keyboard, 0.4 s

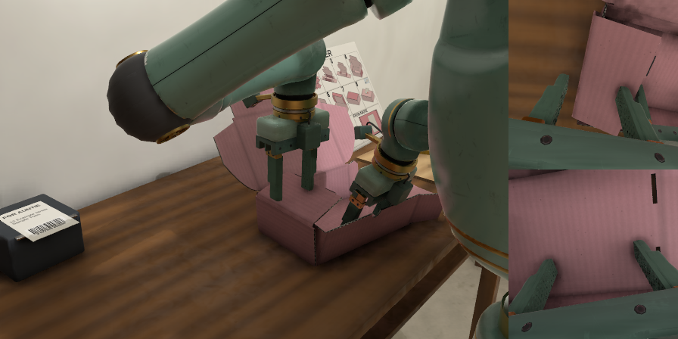R 193 446 845, -24 93 26, 74 0 68, 89. L 60 353 780, 0 100 0, 80 0 61, 56. Base. Camera 463, 0 38 92, 100 0 0

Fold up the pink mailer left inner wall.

L> d2 f5 w2
